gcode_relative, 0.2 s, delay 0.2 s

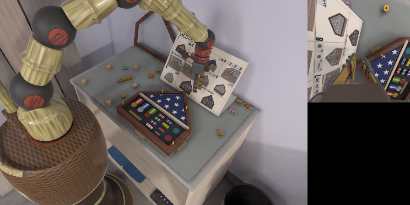R 661 -257 135, 1 -1 -100, -98 -21 0, 21. Base. Camera -88 -620 909, 51 44 -74, 65 -76 0

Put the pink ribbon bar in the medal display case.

G91 G1 X-0.2 Y-1.8 Z-0.3 A0.1 B0.0 C0.0 S20.5
M100 (base) -3.0 -47.6 0.0
